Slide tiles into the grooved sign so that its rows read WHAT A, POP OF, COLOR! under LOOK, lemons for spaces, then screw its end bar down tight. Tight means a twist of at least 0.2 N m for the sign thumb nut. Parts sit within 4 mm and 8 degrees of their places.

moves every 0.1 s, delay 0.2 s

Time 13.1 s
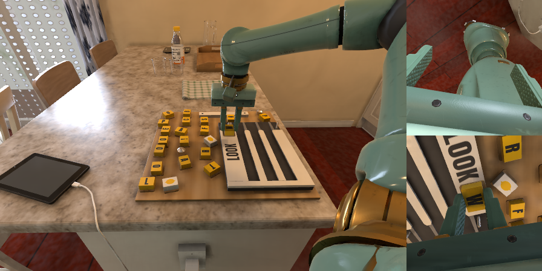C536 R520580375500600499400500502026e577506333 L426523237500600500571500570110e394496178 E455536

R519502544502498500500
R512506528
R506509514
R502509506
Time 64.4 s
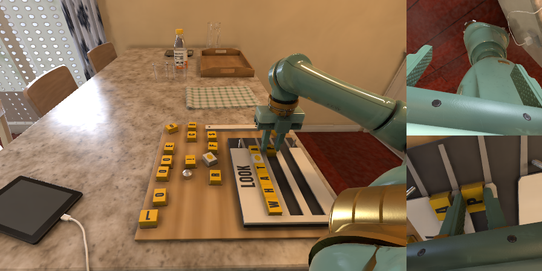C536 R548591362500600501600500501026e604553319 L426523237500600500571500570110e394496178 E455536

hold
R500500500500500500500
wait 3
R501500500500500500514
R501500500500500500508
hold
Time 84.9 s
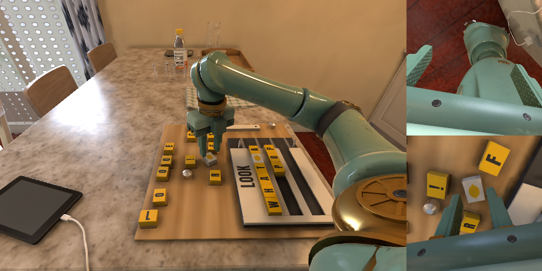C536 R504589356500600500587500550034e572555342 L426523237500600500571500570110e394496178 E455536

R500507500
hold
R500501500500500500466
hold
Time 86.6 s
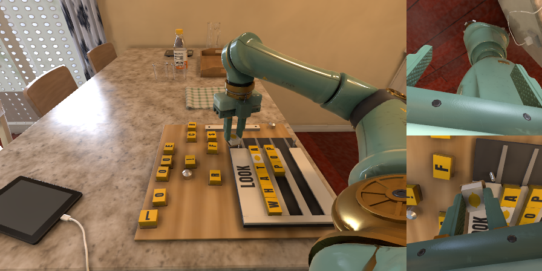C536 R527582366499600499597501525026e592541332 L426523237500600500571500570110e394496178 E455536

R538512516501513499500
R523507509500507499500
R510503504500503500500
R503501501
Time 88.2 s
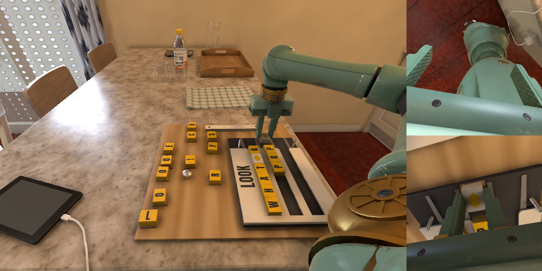C536 R548591377500600495600500500026e598535327 L426523237500600500571500570110e394496178 E455536

R501503479e510492488
R501503476500500500500e509492488
R500502478
R500501479
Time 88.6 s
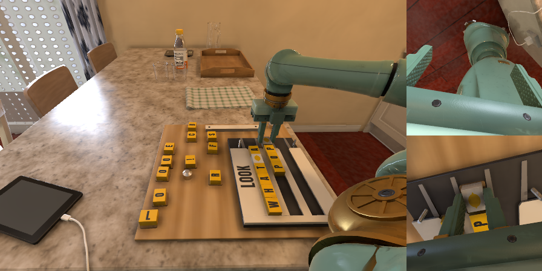C536 R548591371500600500600500501026e602530322 L426523237500600500571500570110e394496178 E455536

R500501485
R500500491
hold
R500500498
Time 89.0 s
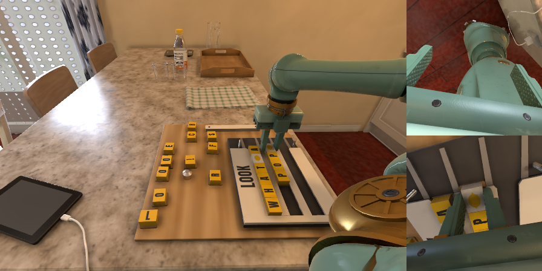C536 R548591362500600500600500501026e604527318 L426523237500600500571500570110e394496178 E455536

hold
hold
hold
hold
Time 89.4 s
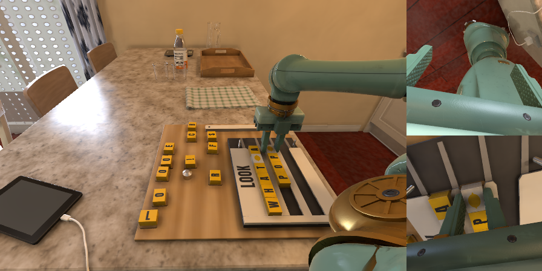C536 R548591361500600500600500501026e605526317 L426523237500600500571500570110e394496178 E455536

R500500500500500500515
R500500500500500500508
R500499500
R500494500
R498488499
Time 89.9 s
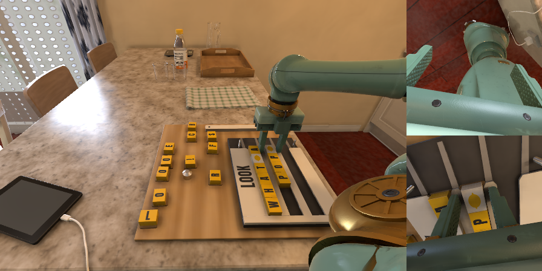C536 R548591361500600500600500501034e605526317 L426523237500600500571500570110e394496178 E455536

R489483498
R476482497
R460488495
R447496494500499500500
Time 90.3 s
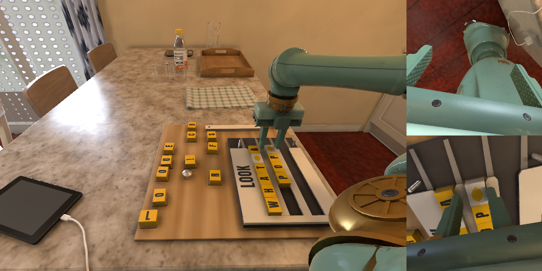C536 R544586361500600500600500501034e602527320 L426523237500600500571500570110e394496178 E455536

R440500494
R438501494e442555539
R435500493500499500500e437534533
R434498492e439512527
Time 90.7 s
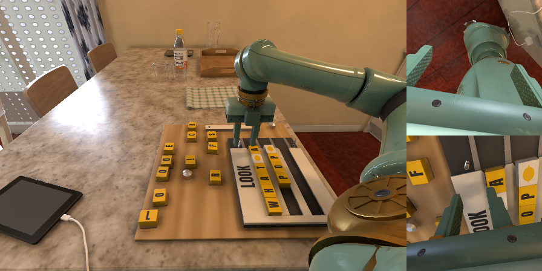C536 R521584358500600500600500501034e584549337 L426523237500600500571500570110e394496178 E455536

R436499492e443502520
R437501492501499501500e443497515
R444505492
R452509494500499501500
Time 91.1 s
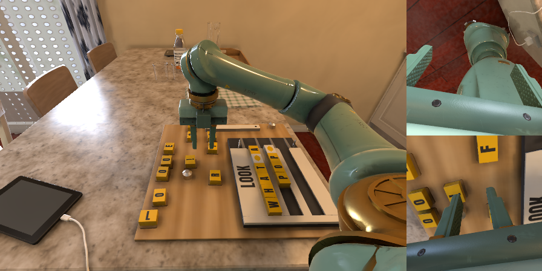C536 R493584355501600500600499502034e557552347 L426523237500600500571500570110e394496178 E455536

R469510496
R484507498
R495504499
hold
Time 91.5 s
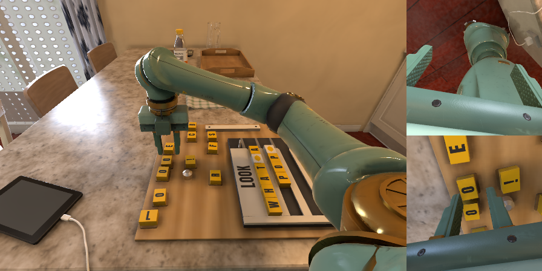C536 R476587353501600500600499504034e545553348 L426523237500600500571500570110e394496178 E455536

hold
hold
R500502501
R500505501500501500500
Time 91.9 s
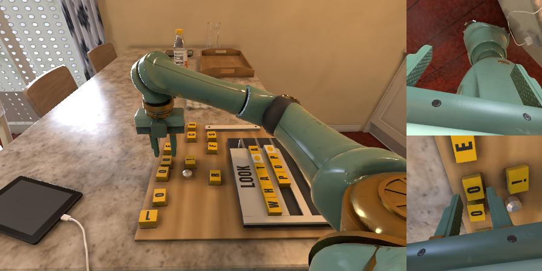C536 R474588353500600500600500503034e543554348 L426523237500600500571500570110e394496178 E455536

R499510501
R499514501
R500512501
R501507500
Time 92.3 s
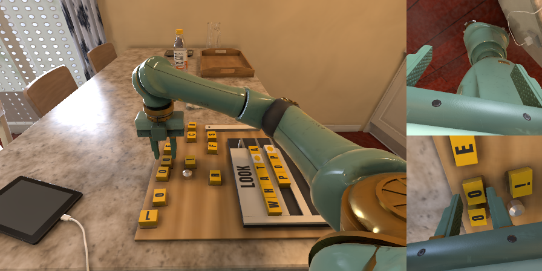C536 R474593354500600500600500503034e543557347 L426523237500600500571500570110e394496178 E455536

hold
R500500500500500500466
hold
hold
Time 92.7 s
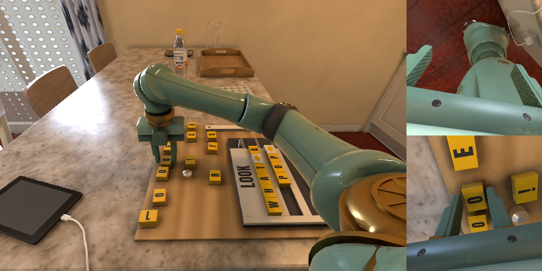C536 R474595354500600500600500503027e543559347 L426523237500600500571500570110e394496178 E455536

hold
R501499500
R504494500
R509488502
R522477506
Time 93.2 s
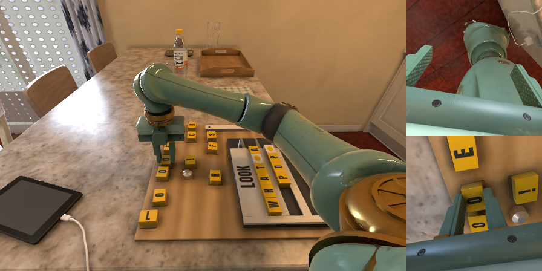C536 R474594354500600500600500503026e544558347 L426523237500600500571500570110e394496178 E455536

R537469510500501500500
R549474513
R557483516
R559492516
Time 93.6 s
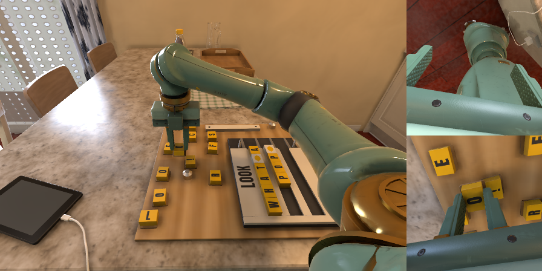C536 R486584358499600500600501502026e552552348 L426523237500600500571500570110e394496178 E455536

R560498517
R561500517
R560500517
R561501517
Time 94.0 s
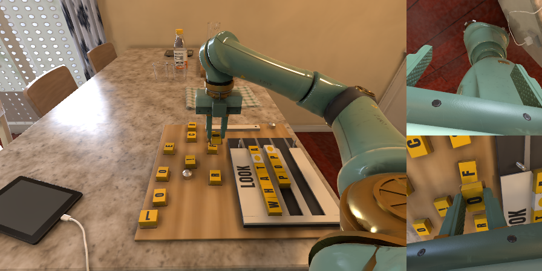C536 R515581366499600500600501502026e580546340 L426523237500600500571500570110e394496178 E455536

R558503516500501500500
R551508514
R542513512
R527512508
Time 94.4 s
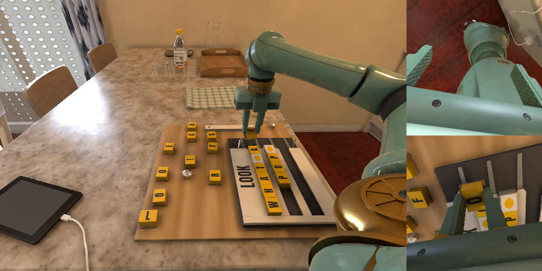C536 R540583373499600499600501501026e596537328 L426523237500600500571500570110e394496178 E455536

R513508504
hold
R501500500
hold
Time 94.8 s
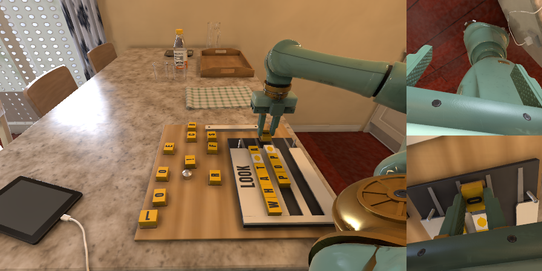C536 R548587375500600500600500501026e600535325 L426523237500600500571500570110e394496178 E455536

hold
R500501501499500500500
R500503502498501500500
R500507503496501499500
R500509503495500499500
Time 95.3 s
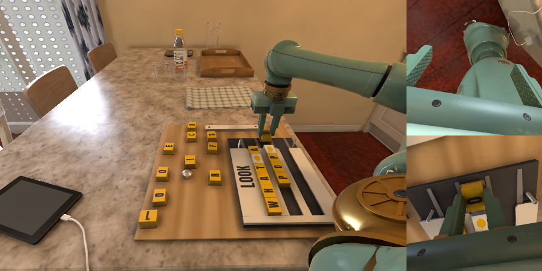C536 R548588376500600498600500501026e599535325 L426523237500600500571500570110e394496178 E455536

R500508502497500500500
R500505500
R500502497502500500500
R500503494503500500500
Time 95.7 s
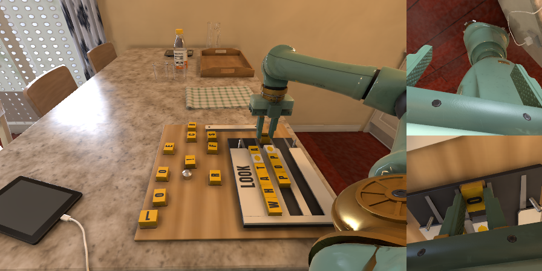C536 R548591377500600494600500500026e597537327 L426523237500600500571500570110e394496178 E455536

R500503489504500500500
R501503484503500500500
R501503479
R501503477
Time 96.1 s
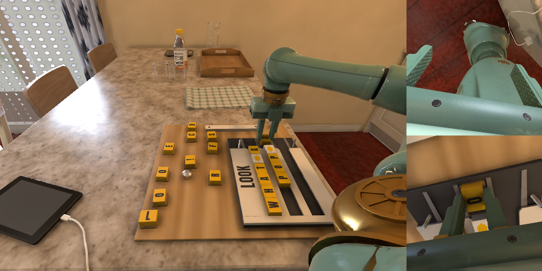C536 R548591374501600500600499500026e600535325 L426523237500600500571500570110e394496178 E455536

R501502477500500500500
R500501479
R500500485
R500500491
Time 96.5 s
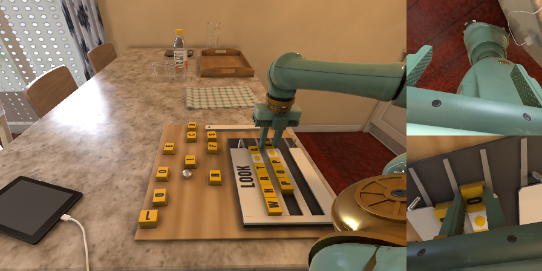C536 R548591365500600501600500500026e604530320 L426523237500600500571500570110e394496178 E455536

hold
hold
hold
hold
R501500499500500500514
